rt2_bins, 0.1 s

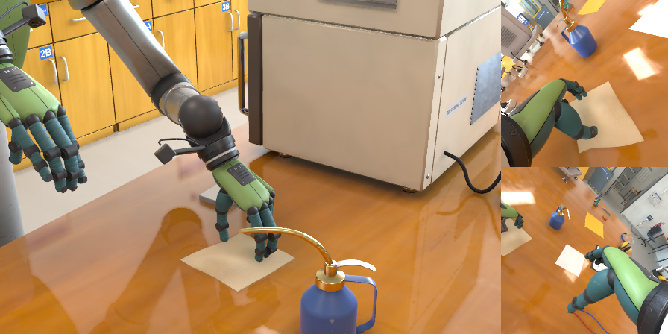R 513 0 260, 0 0 -100, 93 37 0, 96, tips 15 -12 123, 21 106 124, 4 106 125, -13 107 122, -28 104 102. L 513 304 35, -1 -1 -100, -96 -27 2, 68, tips 15 -5 124, 24 -88 125, 7 -88 125, -10 -40 66, -22 -39 60. Camera 1323 -227 630, -75 51 -43, 56 83 -1

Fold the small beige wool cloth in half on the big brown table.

0 128 128 128 128 128 128 0 128 128 128 128 128 128 128 128 128 128 128 128 128 128 128 128 129 128 128 128 128 65 128 130 128 128 126 128 128 126 128 128 128 128 128 128 128
